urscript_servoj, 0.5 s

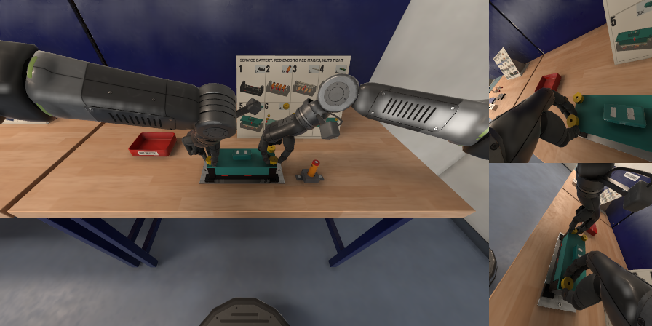R joints 117 42 -100 98 118 -56 -26, 510 -85 84, 1 0 -100, 24 97 0, 17, tips 15 29 124, 24 62 126, 6 61 125, -10 43 56, -22 42 51. L joints 132 22 -113 108 83 -90 120, 509 100 84, 1 0 -100, -79 -62 0, 17, tips 15 -29 124, 23 -61 126, 7 -63 125, -10 -43 56, -22 -42 51. Torso joints 180. Base. Head 0 36. Camera 165 0 414, 70 0 -71, 0 -100 0
servoj([2.0425, 0.7257, -1.7432, 1.7033, 2.0558, -0.9736, -0.4559]) # right
rq_move(209) # right
set_thumb([0.015, 0.029, 0.124]) # right
set_index([0.024, 0.062, 0.126]) # right
set_middle([0.006, 0.061, 0.125]) # right
set_ring([-0.010, 0.043, 0.056]) # right
set_little([-0.022, 0.042, 0.051]) # right
servoj([2.3022, 0.3758, -1.9777, 1.8811, 1.4439, -1.5631, 2.0867]) # left
rq_move(209) # left
set_thumb([0.015, -0.029, 0.124]) # left
set_index([0.023, -0.061, 0.126]) # left
set_middle([0.007, -0.063, 0.125]) # left
set_ring([-0.010, -0.043, 0.056]) # left
set_little([-0.022, -0.042, 0.051]) # left
set_torso([0.180])
set_base([0.000, 0.000, 0.0000])
set_head([0.0016, 0.6214])

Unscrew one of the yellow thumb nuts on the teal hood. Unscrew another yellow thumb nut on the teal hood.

servoj([1.8869, 0.4141, -1.5689, 1.1670, 2.3174, -1.7049, -1.5678]) # right
rq_move(249) # right
set_thumb([0.015, 0.050, 0.117]) # right
set_index([0.022, 0.049, 0.121]) # right
set_middle([0.006, 0.051, 0.120]) # right
set_ring([-0.011, 0.044, 0.056]) # right
set_little([-0.021, 0.041, 0.051]) # right
servoj([2.2549, 0.1044, -2.0838, 1.3799, 1.9611, -1.8987, 2.7907]) # left
rq_move(249) # left
set_thumb([0.018, -0.049, 0.118]) # left
set_index([0.022, -0.051, 0.122]) # left
set_middle([0.005, -0.051, 0.121]) # left
set_little([-0.021, -0.041, 0.051]) # left
set_base([0.000, 0.000, -0.0004])
